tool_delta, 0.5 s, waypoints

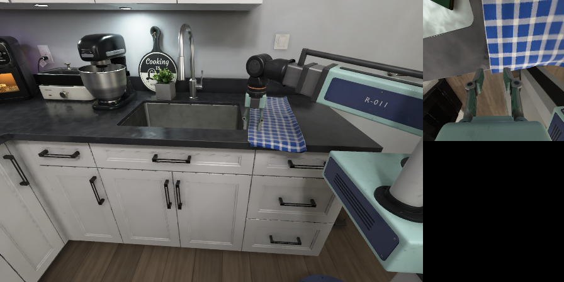R 164 335 707, 0 100 2, 97 0 -23, 40. Base. Camera 1314, 0 50 87, 100 -1 0

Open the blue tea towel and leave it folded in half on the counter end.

R495495496500500495500 B500499500
